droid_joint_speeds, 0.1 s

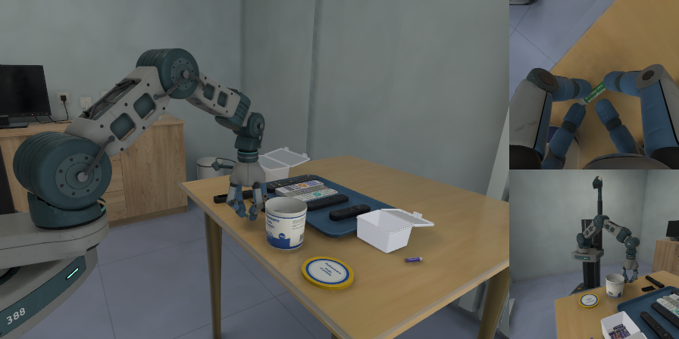R joints -35 -31 48 76 0 56 21, 389 529 39, 0 0 -100, 70 71 0, 13, tips 0 -18 154, 29 0 158, 0 15 153, -28 0 158. Torso joints 524. Camera 619 -315 443, -23 93 -30, 97 24 1

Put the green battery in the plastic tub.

[0.01, -0.01, -0.17, 0.02, 0.00, 0.15, 0.00, 0.92, 0.000, 0.000, 0.000, 0.000, 0.000, 0.000, 0.000, 0.000, 0.000, 0.000, 0.000, 0.000, 0.000]
